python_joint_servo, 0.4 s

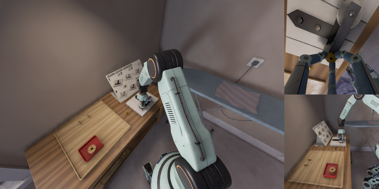R joints 4 42 98 1 33 158, 504 -39 78, 0 0 -100, -95 -30 0, 21, tips 0 -20 146, 16 8 145, -14 10 146. Torso joints 282. Base. Camera 43 177 790, 60 -27 -75, -42 -91 0
arm.servo_j([0.072, 0.741, 1.702, 0.015, 0.568, 2.752])
arm.gripper.move(0.021)
arm.move_thumb(0.000, -0.020, 0.146)
arm.move_index(0.016, 0.008, 0.145)
arm.move_middle(-0.014, 0.010, 0.146)
torso.move(0.282)
base.move(0.000, 0.000, 0.000)

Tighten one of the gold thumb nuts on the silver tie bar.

arm.servo_j([0.072, 0.742, 1.701, 0.016, 0.569, 2.797])
arm.gripper.move(0.018)
arm.move_thumb(0.001, 0.010, 0.128)
arm.move_index(-0.017, -0.005, 0.122)
arm.move_middle(0.009, -0.022, 0.121)
